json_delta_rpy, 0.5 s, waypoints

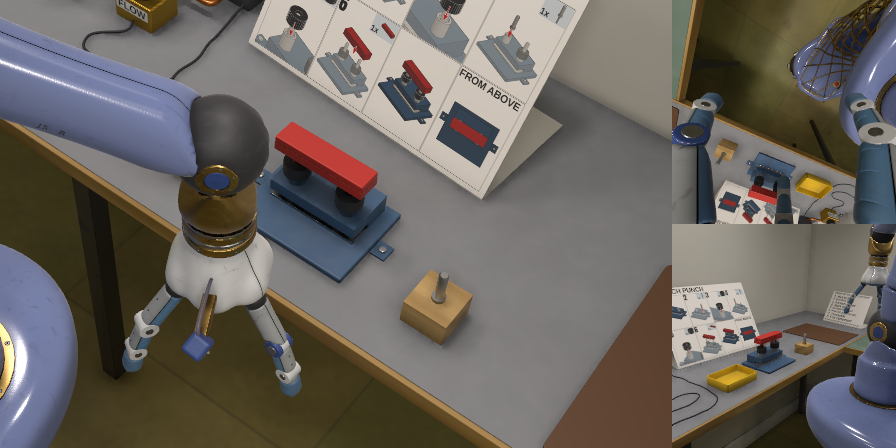R 206 -258 241, 0 0 -100, 0 100 0, 142, tips 0 -82 147, 71 41 147, -71 41 147. Base. Camera -218 -631 1104, 53 33 -78, 60 -79 8

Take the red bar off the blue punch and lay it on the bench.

{"arm": {"position": {"x": 20.9, "y": 7.8, "z": -3.3}, "rotation": {"roll": 0.0, "pitch": 0.0, "yaw": -5.0}, "grip": 0.97, "thumb": {"thumb_x": 0.0, "thumb_y": 5.0, "thumb_z": 2.0}, "index": {"index_x": -7.0, "index_y": -4.0, "index_z": 3.0}, "middle": {"middle_x": 7.0, "middle_y": -4.0, "middle_z": 3.0}}}
